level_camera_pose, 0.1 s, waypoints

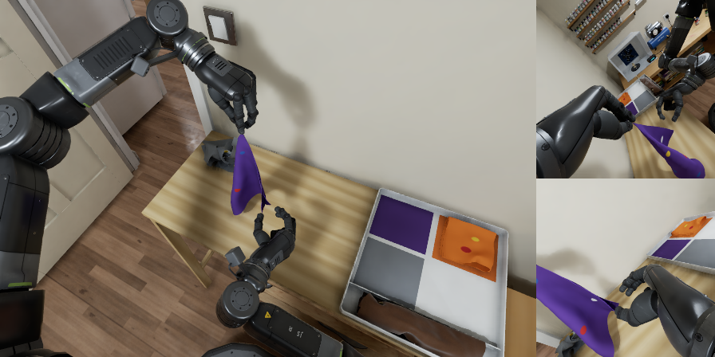R -27 619 336, -21 31 93, 97 -1 22, 27, tips 15 26 125, 24 68 126, 6 68 126, -10 40 66, -21 39 59. L -72 414 433, 22 97 -15, -80 26 54, 0, tips 12 -40 125, 24 -48 125, 6 -48 125, -10 -43 56, -22 -42 51. Base. Camera 1613, -4 81 58, 100 5 0
R493655334479531593597499522027t500500500i500500500m500500500r500500500l500500500 L482604358522597485420526554000t500500500i500500500m500500500r500500500l500500500 B500500500

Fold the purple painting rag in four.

R493655334479532592597500523028i500499499m500500499 L482604358521597485420526554000t503486495i497506498m500504498l501501501
